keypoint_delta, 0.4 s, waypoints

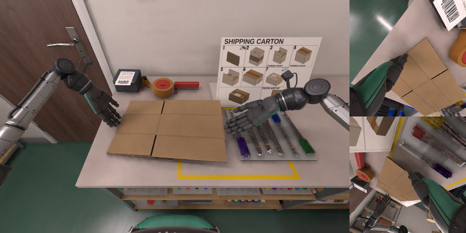R 187 358 344, -99 -1 13, -1 100 0, 27, tips 55 104 74, 27 143 97, 4 148 108, -17 145 98, -39 121 88. L -195 409 393, 94 32 -13, 32 -95 -4, 29, tips 55 -104 74, 27 -144 97, 4 -153 102, -17 -145 97, -40 -121 88. Base. Head 0 45. Camera 1334, 0 76 64, 100 0 0

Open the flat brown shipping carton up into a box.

R502529499500510499499479500i500500500m500491508r500500500l499502497 L505505499496505501510474500t500500500m500518515r500500500l499498497 B500500500
